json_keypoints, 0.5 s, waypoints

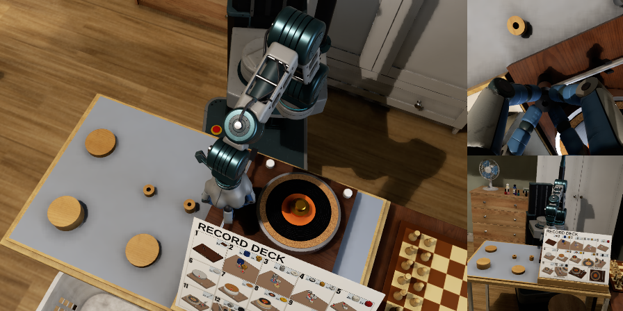R 510 -73 903, 0 1 -100, -5 100 1, 21, tips 0 -20 157, 20 0 156, 0 20 156, -20 0 156. Base. Camera 950 -46 2053, -45 -2 -89, -7 100 1
{"arm": {"points": [509.6, -74.2, 1022.6, 510.9, -93.7, 902.5, 508.7, -52.9, 902.8], "thumb": [0.0, -20.1, 156.7], "index": [20.1, 0.0, 156.0], "middle": [0.0, 19.7, 156.2], "ring": [-19.7, 0.0, 156.2]}, "base": [0.0, 0.0, 0.000]}

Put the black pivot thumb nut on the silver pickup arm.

{"arm": {"points": [508.7, -74.2, 1014.5, 509.6, -86.3, 894.4, 508.2, -60.2, 894.6], "thumb": [0.0, -13.1, 152.6], "index": [7.2, -1.0, 149.2], "middle": [0.0, 7.7, 150.1], "ring": [-7.6, -1.0, 150.1]}, "base": [0.1, 0.0, 0.000]}
